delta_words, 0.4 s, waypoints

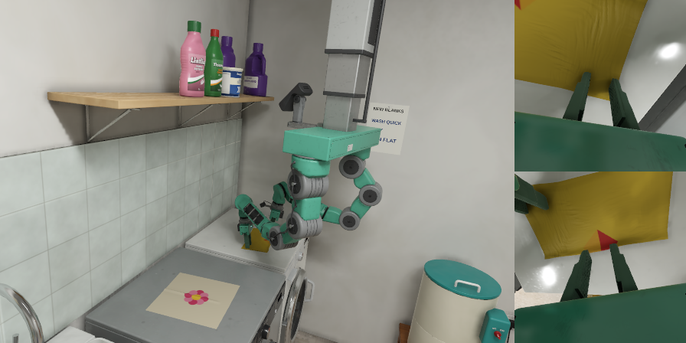R 136 779 1725, -17 99 2, 11 0 99, 32. L 24 837 1631, 17 98 -4, -19 0 -98, 32. Base. Camera 841, 2 25 97, 100 -8 0

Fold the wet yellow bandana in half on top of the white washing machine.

R right 0 L left 8 down 1 tipaway 0 open 1 B500500500
